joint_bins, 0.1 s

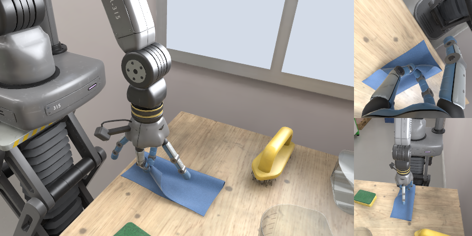R joints 2 41 117 -1 23 -98, 357 -12 28, -1 -1 -100, -11 99 0, 0, tips 0 -4 124, 79 0 120, 0 9 124, -87 0 116. Torso joints 340. Camera 615 -415 455, -37 76 -54, 89 45 3

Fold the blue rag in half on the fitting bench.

127 129 128 128 127 131 0 128 128 128 128 128 128 128 128 128 128 128 128 128
